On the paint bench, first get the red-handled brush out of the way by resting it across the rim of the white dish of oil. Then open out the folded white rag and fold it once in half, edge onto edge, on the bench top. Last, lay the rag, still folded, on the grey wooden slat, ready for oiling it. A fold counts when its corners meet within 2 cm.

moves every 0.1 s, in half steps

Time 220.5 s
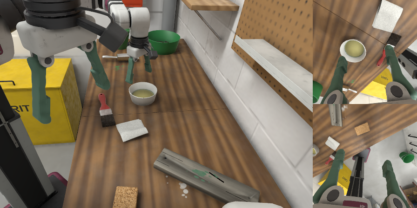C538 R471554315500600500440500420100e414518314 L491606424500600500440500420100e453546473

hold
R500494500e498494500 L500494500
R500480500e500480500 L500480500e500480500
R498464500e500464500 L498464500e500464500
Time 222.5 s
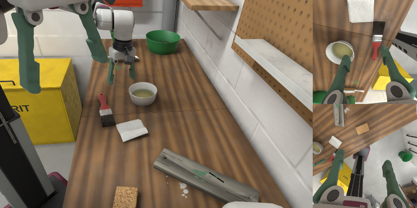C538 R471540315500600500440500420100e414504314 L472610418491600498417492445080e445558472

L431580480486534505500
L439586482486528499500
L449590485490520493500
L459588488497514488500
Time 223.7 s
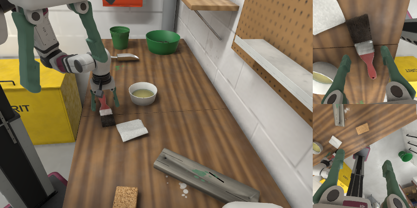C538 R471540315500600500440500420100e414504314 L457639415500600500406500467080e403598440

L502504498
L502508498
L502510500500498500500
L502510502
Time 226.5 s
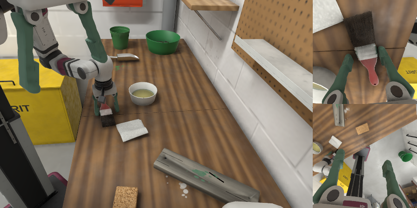C538 R471540315500600500440500420100e414504314 L458645415500600500406500466066e402598440

L500500500500500500464
hold
hold
hold
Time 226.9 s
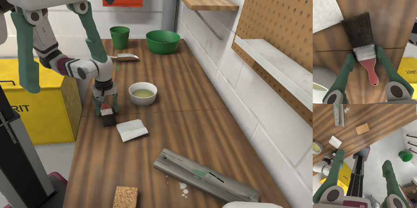C538 R471540315500600500440500420100e414504314 L458645415500600500406500466054e402598440

hold
hold
hold
hold
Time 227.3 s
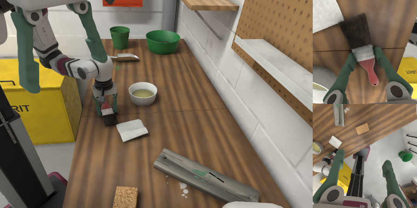C538 R471540315500600500440500420100e414504314 L458645415500600500406500466050e402598440

hold
hold
hold
L500476500
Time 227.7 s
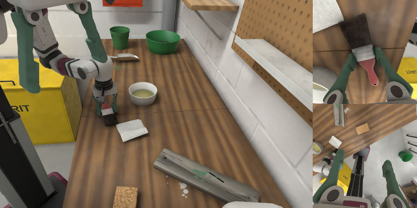C538 R471540315500600500440500420100e414504314 L458645415500600500406500465050e402598440

L506448504500498500500
L523424517500488500500
L542414531500478500500
L561426544500468502500
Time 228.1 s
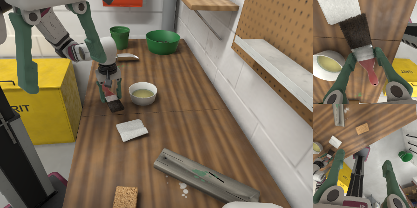C538 R471540314500600500440500420100e414504314 L464628420501600501411501455050e414592453

L571446552498458502500
L580464559498450502500
L588480563498448500500
L592498564500448498500
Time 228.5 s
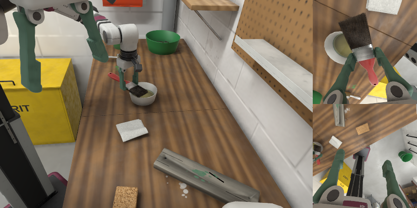C538 R471540315500600500440500420100e414504314 L483622433499600500433499425050e435565474

L590514565500448498500
L571526552500464498500
L548534533
L523526517
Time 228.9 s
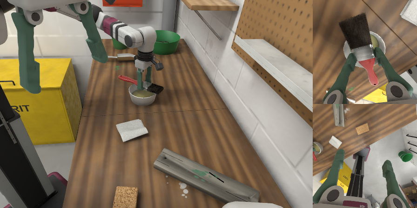C538 R471540315500600500440500420100e414504314 L496628442499600499450499413050e441564470

L506508508
hold
L498498500
hold
